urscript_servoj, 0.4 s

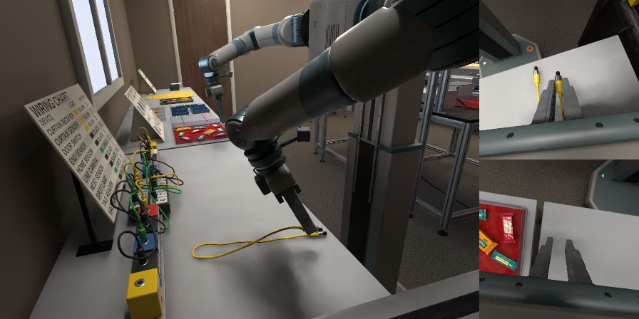R joints 89 86 -108 122 85 -82 36, 362 -496 129, -17 0 -99, 0 100 0, 24. L joints 89 57 -121 119 95 -80 49, 359 355 78, -46 10 -89, 17 98 2, 14. Torso joints 799. Base. Camera 624 841 447, -22 -90 -36, -96 26 -6
servoj([1.5498, 1.5074, -1.8822, 2.1339, 1.4901, -1.4278, 0.6263]) # right
rq_move(206) # right
servoj([1.5526, 1.0024, -2.1190, 2.0696, 1.6566, -1.4007, 0.8479]) # left
rq_move(228) # left
set_torso([0.799])
set_base([0.000, 0.000, 0.0000])

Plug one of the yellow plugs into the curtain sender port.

servoj([1.5505, 1.5070, -1.8817, 2.1330, 1.4914, -1.4287, 0.6257]) # right
servoj([1.6989, 1.1208, -2.0513, 2.1385, 1.4940, -1.3380, 0.8824]) # left
rq_move(254) # left
